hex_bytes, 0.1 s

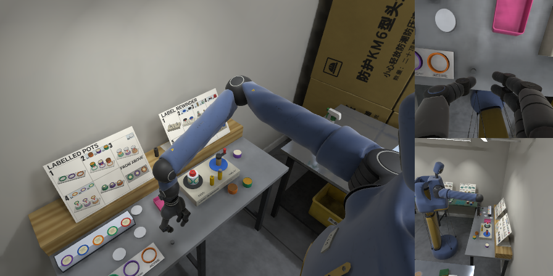R -141 1045 606, 1 100 -1, 72 0 69, 32, tips 0 -28 177, 15 27 179, -15 26 178. Base. Camera 1155, 0 66 75, 100 0 0

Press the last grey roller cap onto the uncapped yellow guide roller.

7EC7738807F78127D4CAE800800800800800800800800800800800800
